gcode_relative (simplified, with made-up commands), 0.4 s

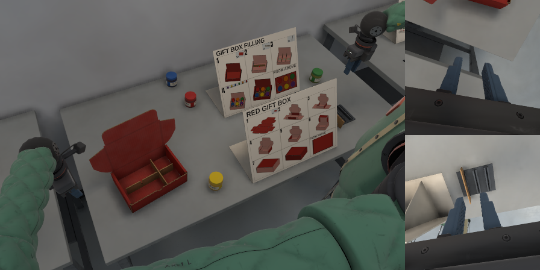R 313 -602 243, -1 0 -100, -45 -89 0, 24. L 773 419 219, -4 -13 -99, -95 31 0, 32. Base. Camera 227 562 1076, 34 -50 -80, -80 -60 4

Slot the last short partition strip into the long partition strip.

T1 G91 G1 X-10.1 Y20.7 Z-82.2 A0.1 B0.0 C-0.2 S24.3
T2 G91 G1 X0.3 Y-0.3 Z-0.1
